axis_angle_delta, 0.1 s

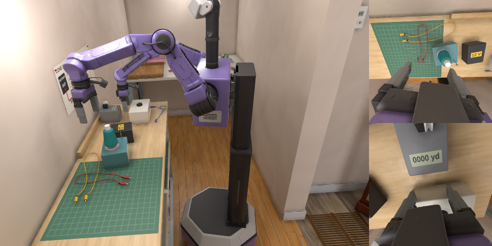R 608 -144 93, 0 0 -100, 25 -97 0, 78. L 529 363 308, 0 0 -100, 0 -100 0, 94. Base. Camera -47 1185 770, 18 -85 -50, -98 -18 -5

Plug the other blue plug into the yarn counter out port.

right position: -1.3 0.1 2.9; rotation: 0.00 0.00 1.00 8.0; gripper: 7.2
left position: 0.0 0.0 0.0
base: 0.0 0.0 0.0
